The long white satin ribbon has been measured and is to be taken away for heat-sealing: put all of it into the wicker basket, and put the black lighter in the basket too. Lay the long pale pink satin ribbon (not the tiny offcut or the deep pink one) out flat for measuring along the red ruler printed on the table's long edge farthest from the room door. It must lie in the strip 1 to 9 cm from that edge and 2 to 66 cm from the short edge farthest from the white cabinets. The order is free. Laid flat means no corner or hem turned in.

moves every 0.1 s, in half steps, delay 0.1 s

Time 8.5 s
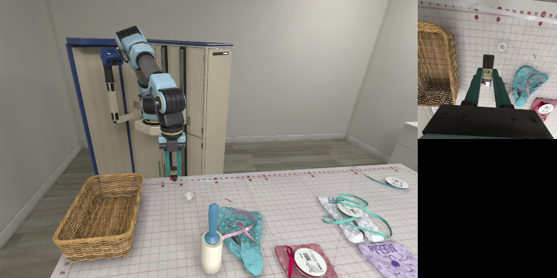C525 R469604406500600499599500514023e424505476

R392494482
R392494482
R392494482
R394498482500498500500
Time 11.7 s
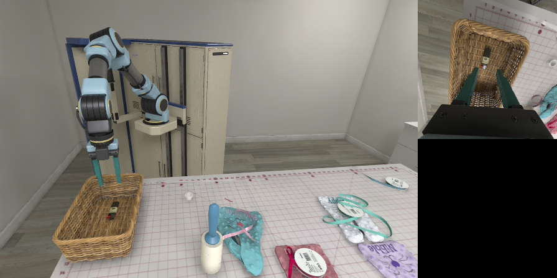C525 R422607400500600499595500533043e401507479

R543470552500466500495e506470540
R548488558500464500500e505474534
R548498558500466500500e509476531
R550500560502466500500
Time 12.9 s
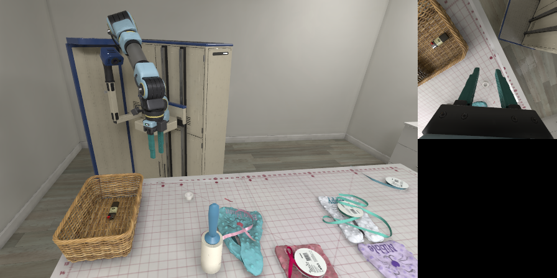C525 R453602437500600500542500591037e410491500

R547512552500466498497
R543528546502466498507
R535546535500464500500
R528568517500468500500
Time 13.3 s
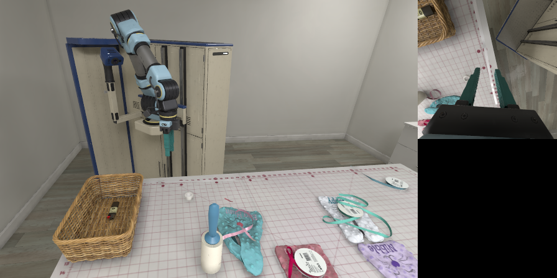C525 R463607448500600500517500599034e412490502

R516586502500472500500
R507594493500476500500
R505584487500480498500
R503564490500486498500e501538444
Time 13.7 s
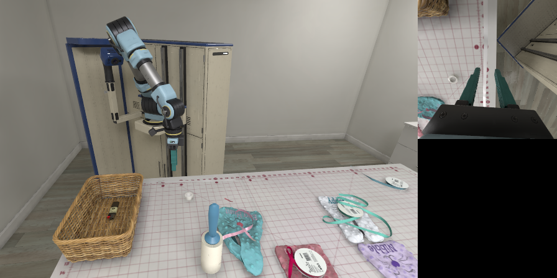C525 R466626448500600500496500600034e414498488

R499542494500492500500e501526464
R500520498e502512484
hold
R498498500498500500500
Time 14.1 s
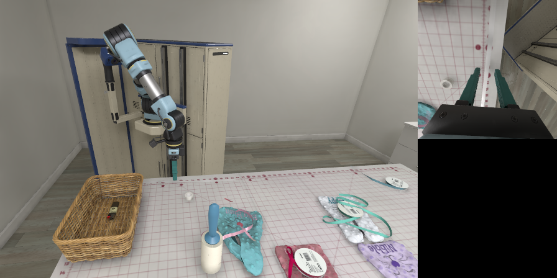C525 R466634447500600500491500600034e414504479

R498498500
hold
R500502500
R500508500
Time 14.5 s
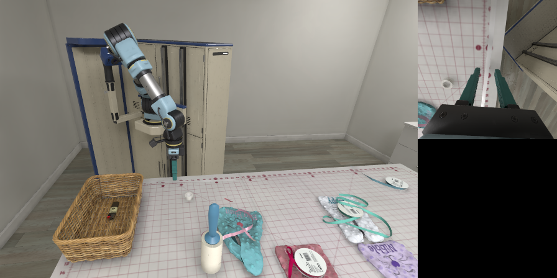C525 R466634447500600499491501600034e414504479

R500510498
R498510498
R500510500
R500510500
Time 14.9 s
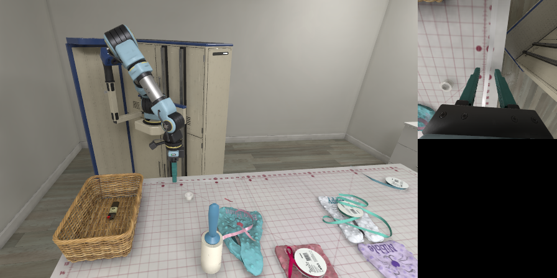C525 R466636446500600500491500600034e415505478

R500510500
R498508500
R500508502
R500510502
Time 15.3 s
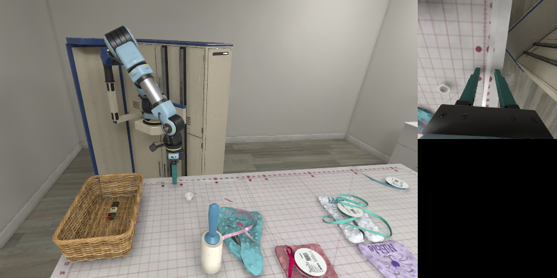C525 R466639446500600500491500600034e416506476

R500510500
R498510500
R500510500
R500498500
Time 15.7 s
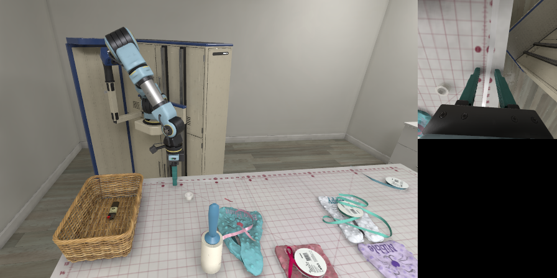C525 R466640446500600500491500600034e416507475

hold
hold
hold
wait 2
R498500502500500500497
